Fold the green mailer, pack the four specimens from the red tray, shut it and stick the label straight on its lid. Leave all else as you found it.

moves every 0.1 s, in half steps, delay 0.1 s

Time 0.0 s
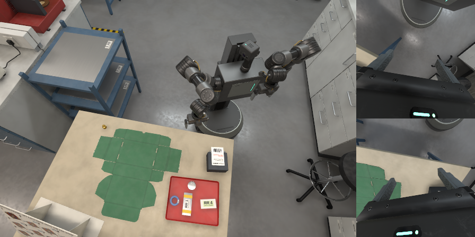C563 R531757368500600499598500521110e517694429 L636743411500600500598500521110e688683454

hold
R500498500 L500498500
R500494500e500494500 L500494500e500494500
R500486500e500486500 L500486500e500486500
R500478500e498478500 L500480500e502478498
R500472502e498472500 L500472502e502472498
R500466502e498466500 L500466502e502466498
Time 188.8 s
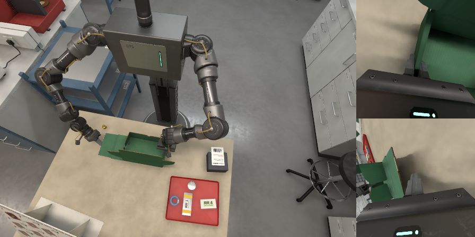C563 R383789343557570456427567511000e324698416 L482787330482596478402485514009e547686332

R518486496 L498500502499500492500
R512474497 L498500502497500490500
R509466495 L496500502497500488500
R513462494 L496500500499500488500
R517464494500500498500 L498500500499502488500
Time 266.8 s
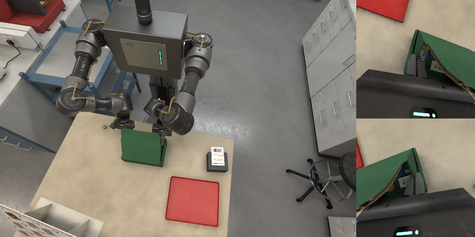C563 R425757345493585448403506523003e392661349 L479757336491585448400494507003e503659329

L502504498
hold
R498502498502502498516
R496502498
R494502501
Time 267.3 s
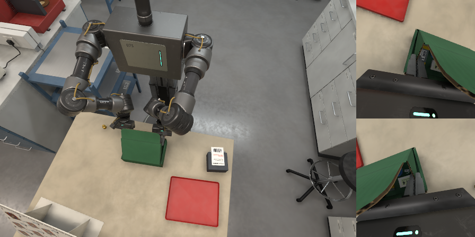C563 R425758345493585448403506523007e392661349 L479758337491585448400494507002e503659329

R496500500500500500500
R498494504
R499486506e514478496
R499476512e532460494
R500466520e551446492
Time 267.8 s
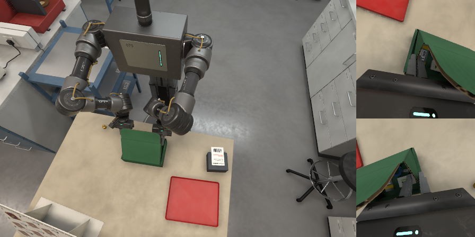C563 R423756346493585449403506523019e394657349 L479758337491585449400494507002e504658329

R500470520e550454494
Re528470499
hold
R500500498
hold
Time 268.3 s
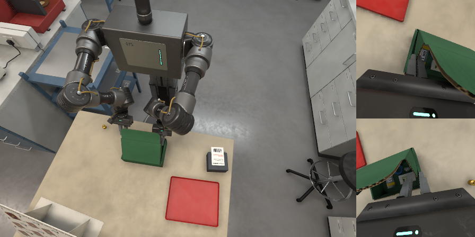C563 R424751349493585449403506523019e400651348 L479758337491585449400494507002e504659329

hold
hold
hold
R502500498
R502502498
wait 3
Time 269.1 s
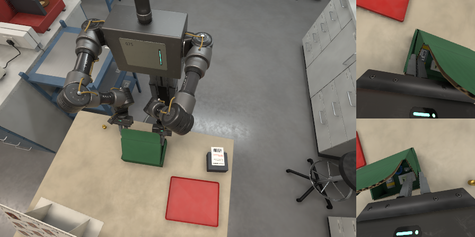C563 R424751349493586449403506523019e401651348 L479758337491585448400494507002e504659329

R474492505499496490540 L502498498
R447490510500492480540e336496523
R431488512499494474540e271502553
R435484510503506471538e262520584
R449478508507516471500e293528603
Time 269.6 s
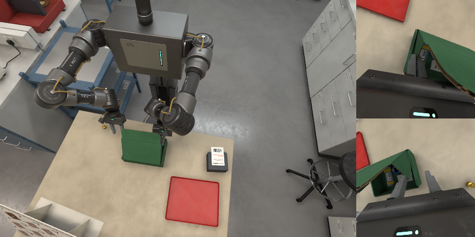C563 R414750351505586449404518521056e375651352 L480757336491586449400494507002e504658329

R462474502511522471500e337516602
R474472499513524470500e382498588
R483472496515526470500e418488570
R489470493515526474500
R495470489520528480500
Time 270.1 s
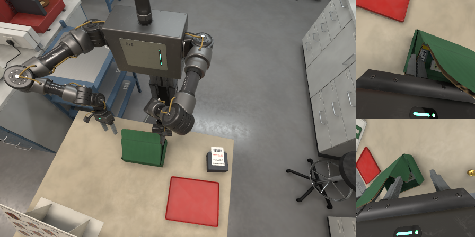C563 R406743351517588455417537542072e339652373 L479757336491585449400494507002e504658329

R502470484522528483500
R508468479524528483500
R510468479524528485500
R508468479524528485500
R512468479523528487500
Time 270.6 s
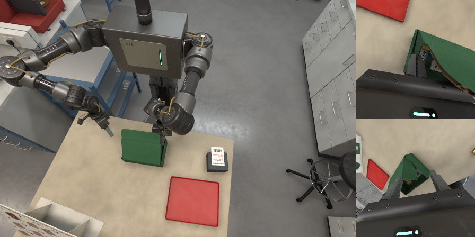C563 R407735347521593469436537568072e338642375 L479757336491585449400494507002e504658329

R518468480521532491500
R526466481522532495500
R534462482520534500500
R540462483520534502500
R548464482521534504500e574454459
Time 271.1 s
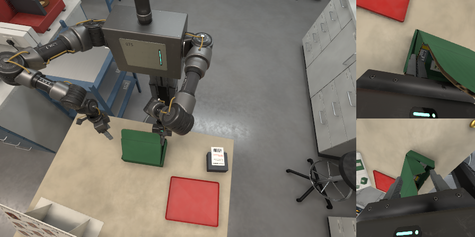C563 R413727342519596480460526588072e345633370 L479757336491585449400494507002e504658329

R552472480521534504500e578462461
R558480477519536504500e582474460
R563490474517536506500
R571498472515534508500
R577506469516534512500
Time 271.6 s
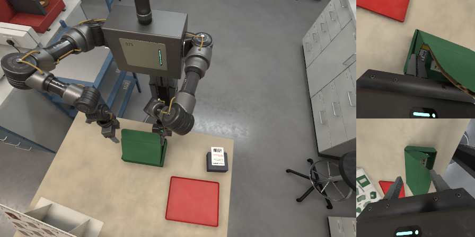C563 R427721336511599492489509599072e365625360 L479757336491585449400494507002e504658329

R579514471514534513500
R572524477511530511500
R554536494507522507500
R535536504503514506500
R515524506
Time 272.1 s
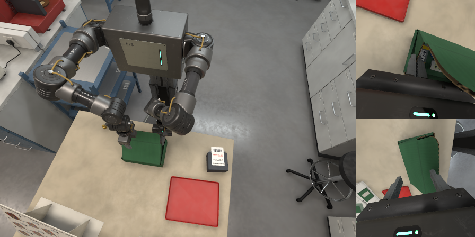C563 R444727332501600501513499599072e390630351 L480757336491585449400494507002e504658329

R504508502498502500500
hold
hold
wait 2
R500504500
R498506500
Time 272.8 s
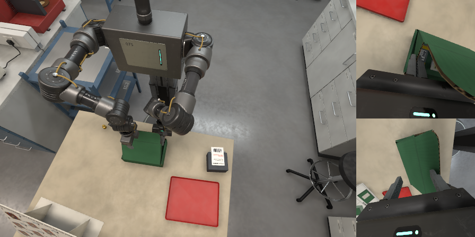C563 R445729332500600500515500599072e393632351 L479757336491585449400494507002e504658329

hold
hold
hold
L502500498500500500516
L504500498
L506500497
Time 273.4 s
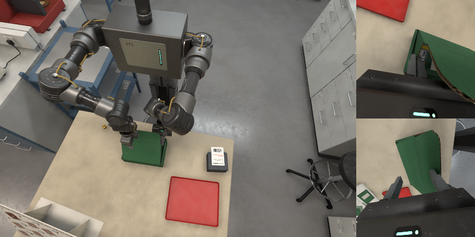C563 R445729332500600500515500599072e393633350 L480757336491585449400494507002e504658329

L506498499
L505490505e496486500
L503480510e478472505
L506468517e457456511
L511462521500500502500e463458510
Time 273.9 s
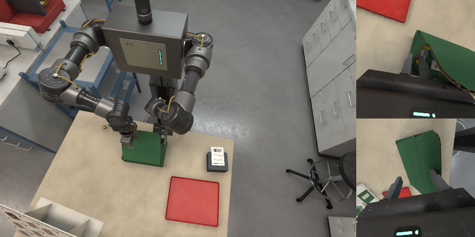C563 R445730332500600500515500599072e393632350 L481755337491585449400494507018e503656329

L528470515503504510500e531482490
Re504494502 L547484503504508516500e617508468
L562494495505508522500
L558494493505508522500
L548498496504508518500
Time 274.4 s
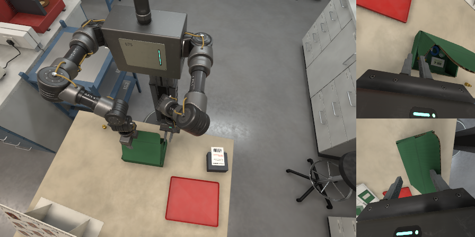C563 R444729332500600500515500599072e393631351 L490749339479585452402483511018e519653325

L538492498504508516500
L534490498504508516500
L530488495500506514500
L519490494
hold
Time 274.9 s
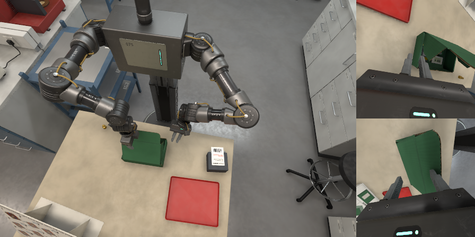C563 R445730332500600500515500599072e394632351 L499748338467583455406471516018e576668338

hold
hold
hold
hold
L502502502
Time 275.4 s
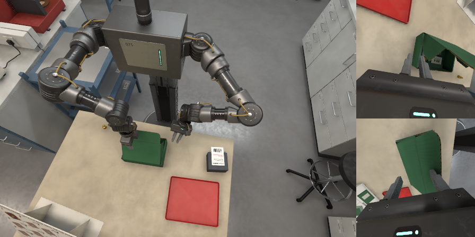C563 R445730332500600500515500599072e394632351 L499748338466583455406470516018e581670341

L502504502
hold
L500502500
hold
hold
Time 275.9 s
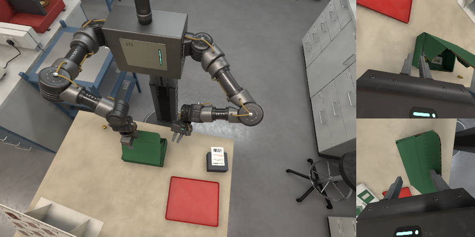C563 R445730332500600500515500599072e394632351 L500748338466583455406470516018e582671342

hold
L521506506499494512512
L545510505499488524500
L573512504495484529500
L581506501492484533500
L581508503490482533500
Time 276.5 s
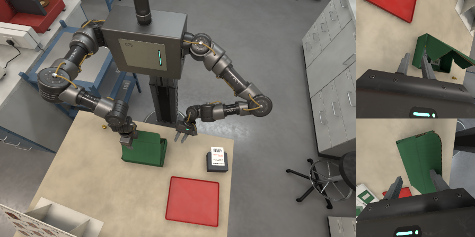C563 R445730332500600500515500599072e393632351 L506751339459578453409459510030e601680363

L579510501490480535500
L573514506490480535500
L574516509492480535500
L574518515492480535500
L577518519492480535500e514492533
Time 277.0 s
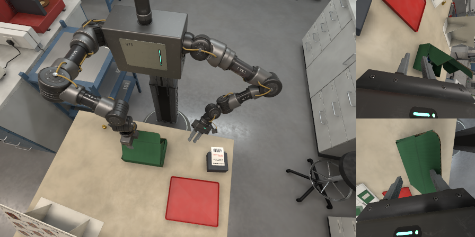C563 R445730332500600500515500599072e394632351 L525754340448561441424434500030e616678389

L575518521492482533500
L575518519494482533500
L571520518494480533500
L568520514494480535500
L566520510494480535500
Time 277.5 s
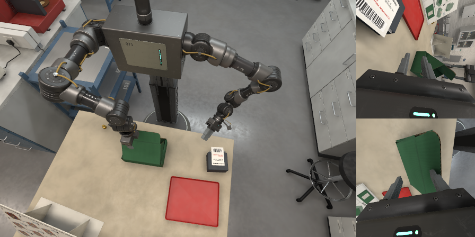C563 R445730332500600500515500599072e394632351 L544758345443541429447415493030e618678396

L563520507494482533500
L561522505494482533500
L559524503494480535500e478566537
L555526502494480535500e476570549
L552526500494480533500e470570554
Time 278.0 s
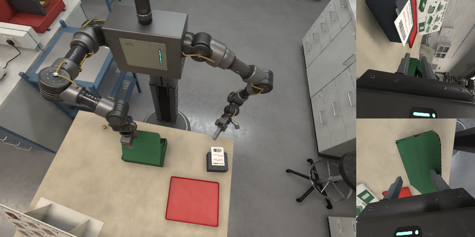C563 R445730332500600500515500599072e394632351 L560763347446520418476403492030e615691402

L546522499495482529500e470562552
L538518496497484523500e471552546
L526514495498488514500e480536533
hold
hold
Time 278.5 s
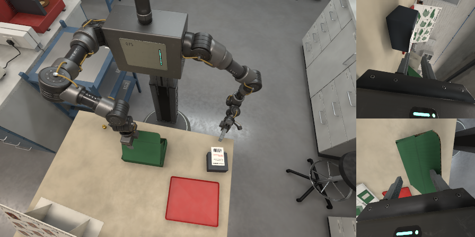C563 R445730332500600500515500599072e394632351 L571768347454506412499400494030e608704413

L500500500500498500500
hold
R500502504
R504506514504500500500
R505512522506500499500
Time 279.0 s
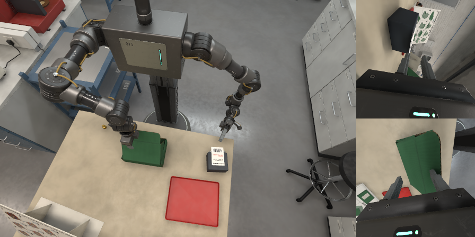C563 R445730332500600500515500599072e394632350 L571769347455505411500400495030e608705414

R505516524508500499500
R503520522508500499500
R502522520508500499500
R502524518508500499500
R502528514508500497500
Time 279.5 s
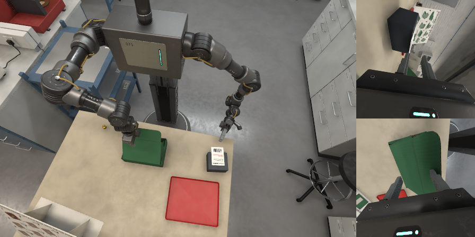C563 R446734337501600506515494599072e394635350 L571769347455505411500400495030e608705414

R501530510508500497500
R501530506508500499500
R500524502506500499500
R500514500504500500500
hold
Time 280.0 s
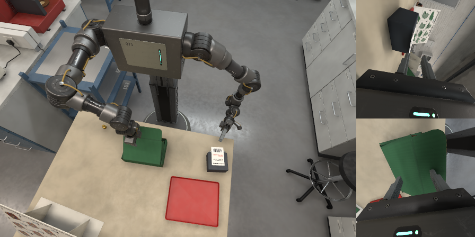C563 R446740340502599513515487598072e394641349 L571769347455505411500400495030e608705414

hold
L494498501500502500497
L461496507500508500500e505496505
L425494511502516500500e507492511
L401490516502520498497e507490511
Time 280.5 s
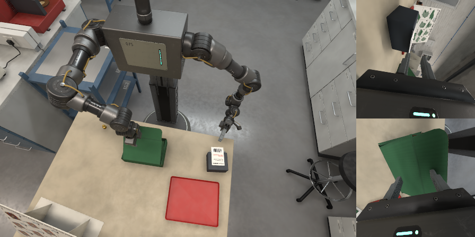C563 R446741340502599514515486598072e394642349 L569768347453505412499400495027e608705414

L399488514502524496500e505490495
L396490510502530496497
L398492506502534496500
L398494504502534498497
L398494504502534498500
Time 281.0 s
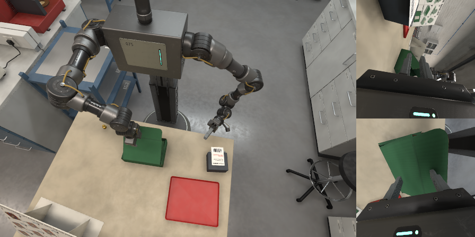C563 R446741340502599514515486598072e394642349 L544766350436507424496400494021e609702412

L398494502502534496497
L397496500502534496500
L395498500504532496497
L395502500504530496500
L397504498502526496497
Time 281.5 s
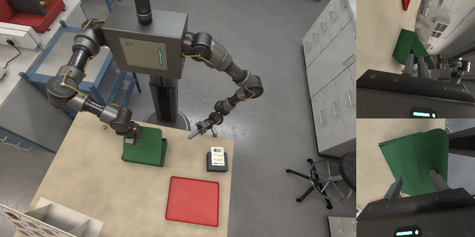C563 R446741340502599514515486598072e394642349 L518765350418510444492401494012e607704401

L397504496502524496500e464524448
L405506493502522496497
L414506490502520498500
L428508490502518498497
L443504493502514498500
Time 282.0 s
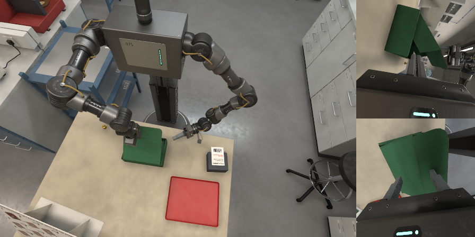C563 R446741339502599514515486598072e394642349 L494767348409513461488401495001e598710390

L469502496
L488502499
hold
hold
hold
R501494506498500500500 L485504490
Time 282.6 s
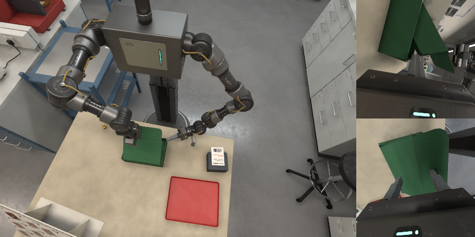C563 R446741339502599514515486598072e394642349 L486767347407514467487401495000e594712386

R503488510494500501500 L470508481
R503484512492500501500 L464508482
R502484514494500501500 L468506488
R502484514494500501500 L475502491
R501484512494500501500 L481500494
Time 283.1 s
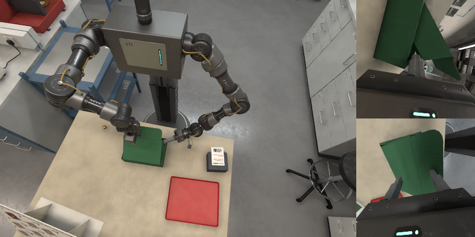C563 R447738341502600509515490598072e394640349 L480769344407514467487401495000e589715384

R501490508 L490500497
hold
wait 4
R500498502
hold
hold
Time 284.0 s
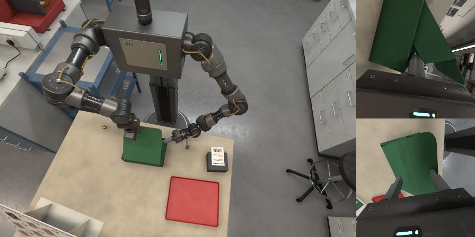C563 R447736343501600507515493599072e393638350 L478769343407514467487401495000e588716383

R500500502
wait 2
R499512512498500500500
R501522522496500500500
R501526522496500500500
R500522518496500500500
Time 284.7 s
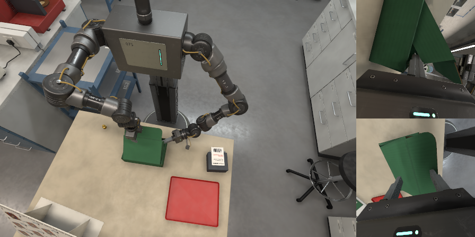C563 R447738345501600505515494599072e393639349 L478769343407514467487401495000e588717383

R502524514494500503500e512510497
R502526514494500503500e514512496
R501528508494500501500e512516497
R500530504496500500500
R500530500496500500500
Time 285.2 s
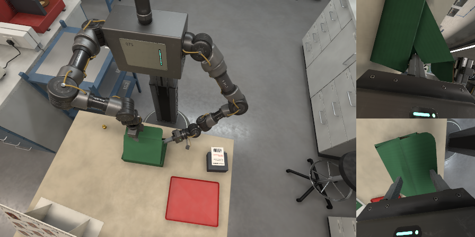C563 R448744348500600501515499599072e395643349 L478770343407515467486401495000e588717383

R500530496
R497530492
R497528490 L498498500
R496524486
R498520484
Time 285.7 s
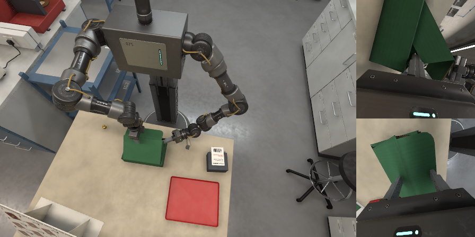C563 R447750347500600501515499599072e396648349 L478769343407514467487401495000e588716383

R499514488
hold
hold
hold
R497504492496500500500 L513498505
R497504488492500501500 L525496511
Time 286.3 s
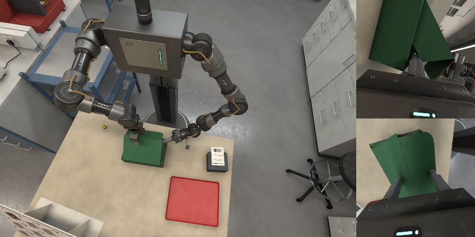C563 R447753346500600500515500599073e396650349 L478769343407514467487401495000e588717383

R496508486490500501500 L538496516
R498512486492500501500 L543494519
R499516488494500501500 L542494517
R499520488494502501500 L534494512
R497520488492502501500 L519496506
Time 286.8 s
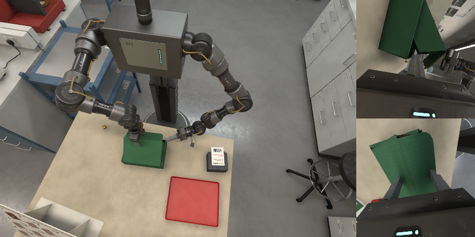C563 R447754344500600495515505599073e397651349 L486768347407514467487401495000e594712386

R497520488490500501500
R497520490488500503500
R497520492488500503500
R500518496486500502500
R500516500486500502500
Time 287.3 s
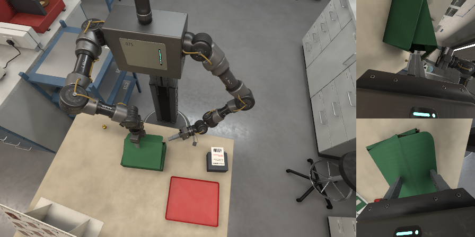C563 R447759342498599488515512598073e399654349 L489767348407514467487401495000e596711387

R500516504486500502500
R500516504488502503500
R500514502488500503500
R500512500490500501500
R500508498492500501500
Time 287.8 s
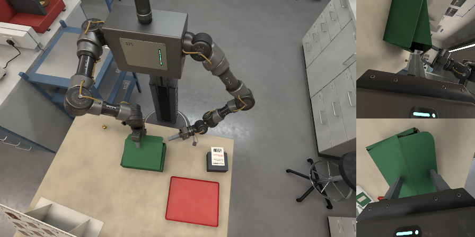C563 R447763343496597477514523596072e402658349 L489767348407514467487401495000e596711387

hold
hold
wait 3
L498500498
hold
hold
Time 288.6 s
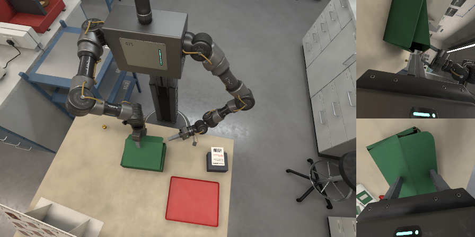C563 R447764343496597475514526596072e403659349 L489767348407514467487401495000e596711387

L500502498
hold
hold
R500502498502500498496
R500504498
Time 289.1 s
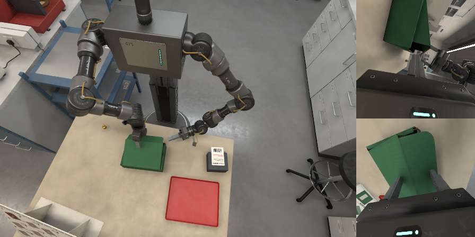C563 R447764343496597475514526596072e403659349 L488767348407514467487401495000e595711387

R500504496498500498500
R499502494492500499496
R499502494488502501500
R500502496488502501496
R500502496488500501500e504518502
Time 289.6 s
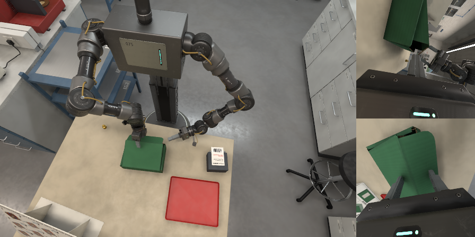C563 R447764343497596471515530594062e403660349 L488767348407514467487401495000e595711387

R499502494488500501497e500522502
R497500492490500501500e502514502
R497496490e504502504
R499494490
R499490490
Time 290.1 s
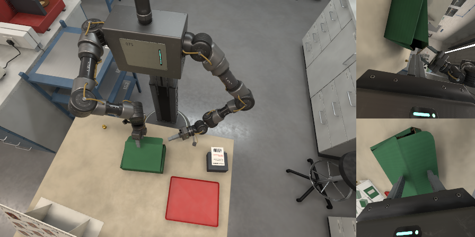C563 R447763341496593464514536592060e403662349 L488767348407514467487401495000e595711387

R499490490 L500500500
R499490492502500500500
hold
hold
hold
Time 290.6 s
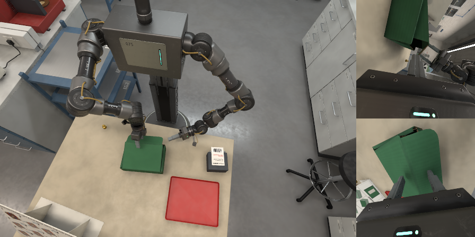C563 R447761340496594465514535593060e402660349 L488767348407514467487401495000e595711387

L516470482501506488500
L532442462503512475500
L532430444504514467500
L519442439504516465500
L504456427504516463500e502430429
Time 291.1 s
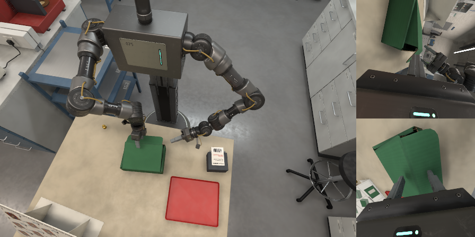C563 R447761340496594465514535593060e402660349 L493757340408530474471405494000e602699381

L490470419504516463500e479446420
L477480408504516465500
L471484405504514467500
L461488406504514465500
L454494415504514465500
